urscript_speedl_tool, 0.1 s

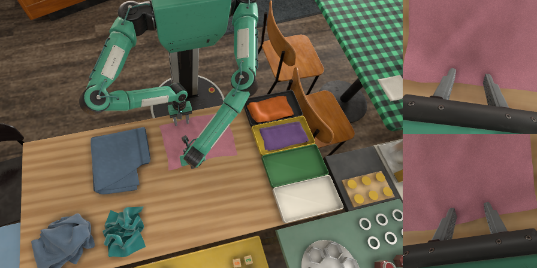R -60 1277 638, 6 97 -25, -97 0 -25, 50. L -7 1278 432, -6 97 25, 97 0 24, 50. Base. Camera 1293, 3 91 41, 100 -3 0

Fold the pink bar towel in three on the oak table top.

speedl(in_tool([0.000, 0.000, 0.000, 0.00, 0.00, 0.00]), a=5) # right
rq_move(139) # right
speedl(in_tool([0.000, 0.000, 0.000, 0.00, 0.00, 0.00]), a=5) # left
rq_move(139) # left
set_base([0.000, 0.000, 0.00])
